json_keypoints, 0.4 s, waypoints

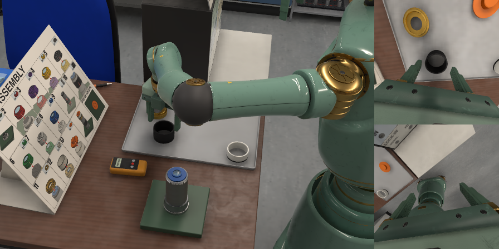R 380 -158 263, 0 0 -100, 0 -100 0, 110. L 527 289 63, 0 0 -100, -99 -11 0, 72. Base. Camera -87 1172 1032, 39 -63 -67, -84 -54 3
{"right": {"points": [380.5, -157.9, 383.0, 380.2, -92.9, 262.9, 380.3, -222.9, 263.0]}, "left": {"points": [527.1, 288.6, 183.2, 481.7, 283.5, 63.1, 572.9, 294.0, 63.2]}, "base": [0.0, 0.0, 0.000]}

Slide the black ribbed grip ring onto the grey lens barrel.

{"right": {"points": [380.5, -157.6, 382.9, 380.2, -92.7, 262.9, 380.3, -222.7, 263.0]}, "left": {"points": [527.5, 288.6, 153.5, 482.1, 283.5, 33.5, 573.3, 293.9, 33.6]}, "base": [0.1, 0.0, 0.000]}
